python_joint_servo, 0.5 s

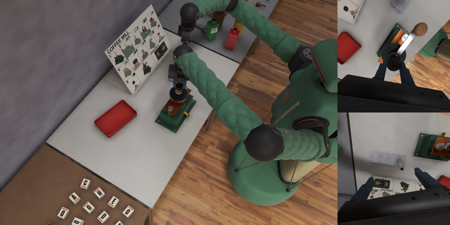R joints 95 42 -66 105 -79 115 -114, 716 -188 247, 0 0 -100, 0 100 0, 110. L joints 140 27 -125 103 131 -76 148, 714 70 246, 0 0 -100, -100 -3 0, 33. Torso joints 480. Camera 691 897 1384, 4 -51 -86, -99 -15 4
right.servo_j([1.657, 0.739, -1.147, 1.836, -1.376, 2.014, -1.989])
right.gripper.move(0.110)
left.servo_j([2.443, 0.476, -2.188, 1.795, 2.284, -1.328, 2.586])
left.gripper.move(0.033)
torso.move(0.480)

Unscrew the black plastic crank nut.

right.servo_j([1.656, 0.739, -1.147, 1.834, -1.377, 2.013, -1.990])
left.servo_j([2.443, 0.474, -2.186, 1.793, 2.286, -1.331, 2.584])
left.gripper.move(0.044)
